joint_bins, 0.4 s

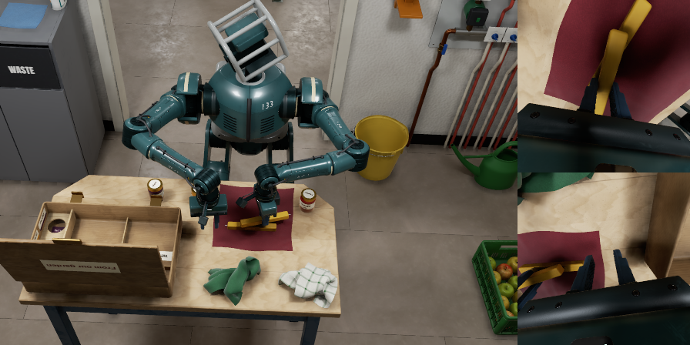R joints 110 25 -101 81 108 -91 46, 514 -109 85, 0 0 -100, 14 -99 0, 32. L joints 99 24 -91 95 99 -93 -3, 455 62 45, 0 0 -100, -96 -28 0, 20. Torso joints 254. Base. Camera 1601 23 1586, -66 1 -75, -2 100 3

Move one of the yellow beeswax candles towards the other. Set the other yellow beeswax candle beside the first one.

129 131 127 127 128 128 149 75 126 116 131 133 127 128 99 37 128 128 128 128
